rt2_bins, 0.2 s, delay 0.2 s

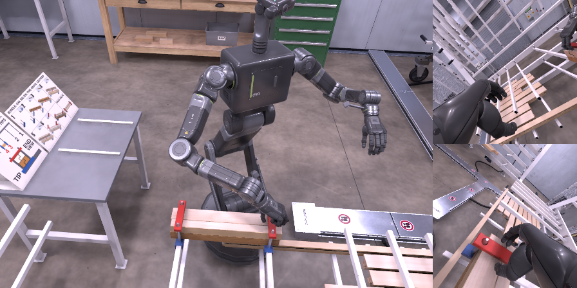R 493 -173 187, -1 0 -100, 49 87 0, 46, tips 15 16 124, 24 77 126, 6 77 125, -10 39 63, -22 40 56. L 433 313 349, 31 -14 -94, -84 41 -34, 60, tips 15 -9 124, 21 -84 125, 4 -84 125, -12 -85 122, -27 -87 109. Base. Camera 1085 -716 1261, -68 33 -66, 42 91 2

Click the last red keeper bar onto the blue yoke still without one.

0 122 131 158 128 128 128 131 128 128 128 128 128 128 128 128 128 128 128 129 128 128 129 128 128 128 128 128 128 97 128 128 128 128 128 128 128 128 128 128 128 128 128 128 128 128 128 128
